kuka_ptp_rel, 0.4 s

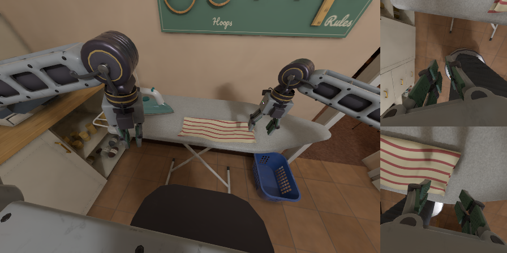R joints 89 56 -81 109 -86 95 -124, 528 -218 958, 0 6 -100, -5 -100 -6, 66. L joints 107 66 -81 140 -68 110 -76, 319 231 1043, -2 18 -98, 45 -88 -16, 20. Torso joints 256. Camera 103 14 1345, 69 12 -71, 17 -99 0

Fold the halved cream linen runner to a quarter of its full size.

R: PTP_REL {A1 -2.37, A2 -2.46, A3 -1.40, A4 -4.54, A5 -2.76, A6 -2.57, A7 -1.42}
L: PTP_REL {A1 -0.02, A2 -0.04, A3 -0.02, A4 -0.06, A5 -0.03, A6 0.00, A7 -0.02}
